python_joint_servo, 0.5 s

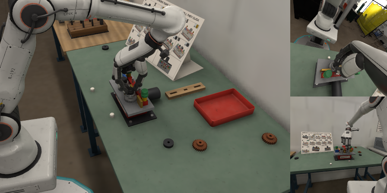R joints -12 23 87 -29 129 161, 486 135 126, -1 0 -100, -96 29 1, 14, tips 17 48 176, 34 83 177, 9 83 178, -14 61 79, -31 60 72. Torso joints 392. Base. Camera 358 -676 755, 17 75 -64, 98 -22 0
arm.servo_j([-0.205, 0.402, 1.525, -0.512, 2.254, 2.810])
arm.gripper.move(0.014)
arm.move_thumb(0.017, 0.048, 0.176)
arm.move_index(0.034, 0.083, 0.177)
arm.move_middle(0.009, 0.083, 0.178)
arm.move_ring(-0.014, 0.061, 0.079)
arm.move_little(-0.031, 0.060, 0.072)
torso.move(0.392)
base.move(0.000, 0.000, 0.000)

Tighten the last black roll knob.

arm.servo_j([-0.203, 0.397, 1.530, -0.501, 2.246, 2.820])
arm.gripper.move(0.018)
arm.move_thumb(0.017, 0.045, 0.176)
arm.move_index(0.034, 0.085, 0.178)
arm.move_middle(0.009, 0.085, 0.178)
arm.move_little(-0.031, 0.060, 0.071)
